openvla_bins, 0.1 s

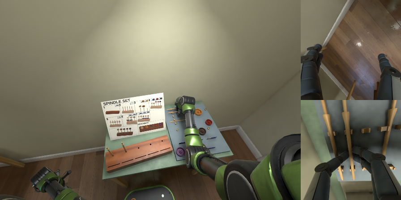R 231 95 1003, -1 62 78, 16 78 -61, 7, tips 0 -12 145, 12 11 147, -12 12 146. L -595 550 815, -33 41 85, 67 74 -9, 126, tips 0 75 145, 12 -74 147, -12 -74 147. Base. Head -9 49. Camera 1657, 0 -66 -75

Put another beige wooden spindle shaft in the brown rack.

128 128 128 128 128 128 0 128 127 128 128 129 128 128 127 128 128 128 128 128 128 128 255 128 128 128 128 128 128 128 128 128 128 128 128 128 128
